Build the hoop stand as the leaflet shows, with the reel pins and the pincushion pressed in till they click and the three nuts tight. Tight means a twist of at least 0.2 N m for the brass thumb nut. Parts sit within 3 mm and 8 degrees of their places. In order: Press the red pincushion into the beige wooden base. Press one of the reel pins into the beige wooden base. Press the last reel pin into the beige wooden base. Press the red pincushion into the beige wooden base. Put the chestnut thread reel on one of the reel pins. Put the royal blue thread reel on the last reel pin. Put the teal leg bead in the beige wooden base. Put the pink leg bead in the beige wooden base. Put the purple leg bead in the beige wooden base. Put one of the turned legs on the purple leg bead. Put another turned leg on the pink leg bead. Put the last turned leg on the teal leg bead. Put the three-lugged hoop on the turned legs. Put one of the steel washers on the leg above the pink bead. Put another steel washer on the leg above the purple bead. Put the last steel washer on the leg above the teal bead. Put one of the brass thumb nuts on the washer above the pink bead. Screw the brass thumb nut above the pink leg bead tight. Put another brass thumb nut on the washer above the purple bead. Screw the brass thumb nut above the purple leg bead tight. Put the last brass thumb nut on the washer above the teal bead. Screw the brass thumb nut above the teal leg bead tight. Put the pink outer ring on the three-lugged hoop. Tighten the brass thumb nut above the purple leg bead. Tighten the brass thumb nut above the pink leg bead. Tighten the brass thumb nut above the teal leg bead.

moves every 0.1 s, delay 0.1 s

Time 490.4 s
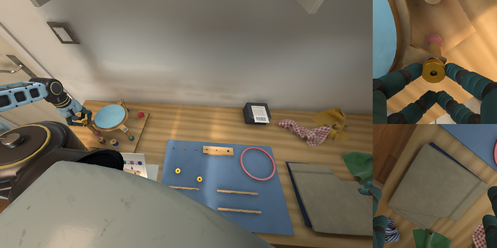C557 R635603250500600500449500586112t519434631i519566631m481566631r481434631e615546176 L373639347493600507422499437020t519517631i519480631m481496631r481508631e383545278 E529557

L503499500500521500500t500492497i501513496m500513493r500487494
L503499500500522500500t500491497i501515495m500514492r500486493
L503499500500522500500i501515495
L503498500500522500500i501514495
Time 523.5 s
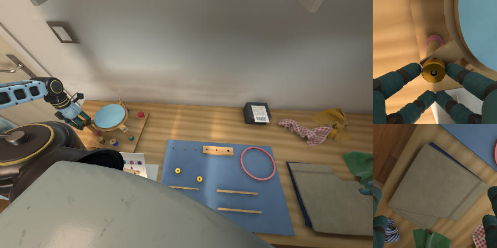C557 R635602250500600500449500586112t519434631i519566631m481566631r481434631e614546176 L376638339497600491593500463024t519518631i519479631m481494631r481507631e383544279 E529557

L494500502500543500500t500490497i500514496m500513493r500486493
L495500503500543500500
L496500504500544500500e499502498
L497500505500544499500e500503498
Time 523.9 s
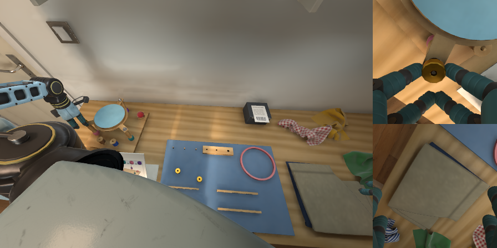C557 R635603250500600500449500586112t519434631i519566631m481566631r481434631e614546176 L374639341492600494560499420020t519516631i519481630m481495630r481506630e383543280 E529557

L497500505500544500500e499502498
L498500506500544500500e500501499
L499500507500544500500e500501500
L500500507500544500500
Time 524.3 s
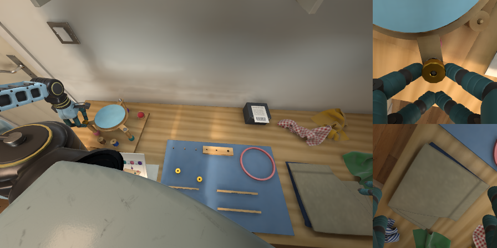C557 R635603250500600500449500586112t519434631i519566631m481566631r481434631e614546176 L373639343491600498509499400020t519516631i519481631m481495630r481506630e383545279 E529557

L501499507500543500500
L501499506500543500500
L503499506500544500500
L504499506500544500500
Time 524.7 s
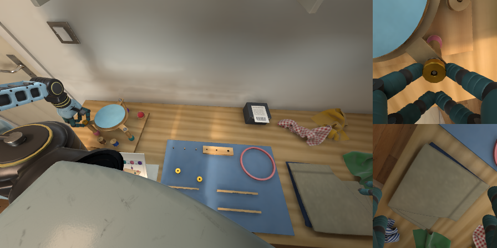C557 R635603250500600500449500586112t519434631i519566631m481566631r481434631e615546176 L373639346491600503456499410020t519517631i519481630m481495630r481506630e383544279 E529557

L505499505500544500500
L506498505501544500500e499503497
L507498504500544500500e499504496
L507499503500542500500
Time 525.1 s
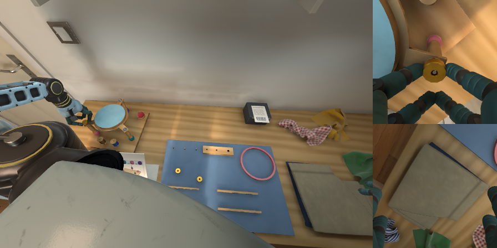C557 R635603250501600500449500586112t519434631i519566631m481566631r481434631e615546176 L374639348494600508415499447020t519517631i519481630m481495630r481506630e383544279 E529557

L507499502500537499500
L506499501500529499500
L504499500500518500500
hold
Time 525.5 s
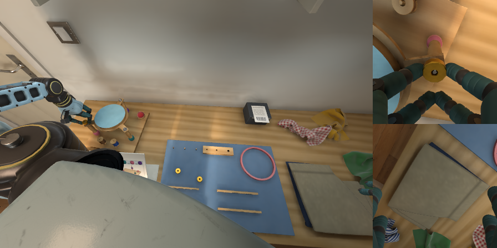C557 R635603250501600500449500586112t519434631i519566631m481566631r481434631e615546176 L376639349498600509401499488020t519517631i519481630m481495630r481506630e383545278 E529557

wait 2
Lt500493498i500509497m500510496r500490496
Lt500498499i500503499m500503499r500497499
Lt500501500i500499500m500499500r500501500
Lt500503500i500497500m500497500r500503500
Lt500504500i500495500m500495500r500505500
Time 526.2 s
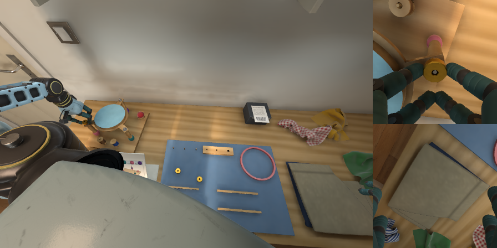C557 R635603250501600500449500586112t519434631i519566631m481566631r481434631e615546176 L376639349498600509400499492022t519519631i519481631m481494631r481507631e383545278 E529557

Lt500510499i500490500m500483500r500516500
Li500494500m500483500r500516500
Lt500502500i500499500r500512500
Lr500506500
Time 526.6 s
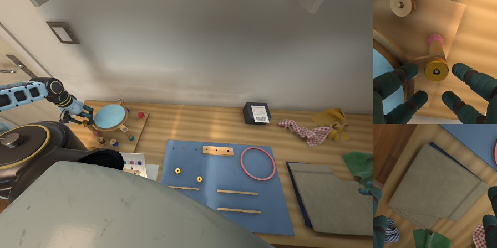C557 R635603250500600500449500586112t519434631i519566631m481566631r481434631e614546176 L376639349498600509400499492038t519528631i519473631m481481631r481519631e383545278 E529557

hold
hold
hold
L498500499500491500500
L496500499500482500500
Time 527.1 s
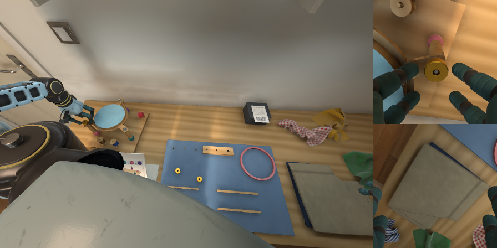C557 R635603250500600500449500586112t519434631i519566631m481566631r481434631e614546176 L376639349498600509400499492035t519526631i519475631m481475631r481525631e383545278 E529557

L495499498500471500500
L494499497500463500500
L493499496500458500500
L493499496501456500500e500500500
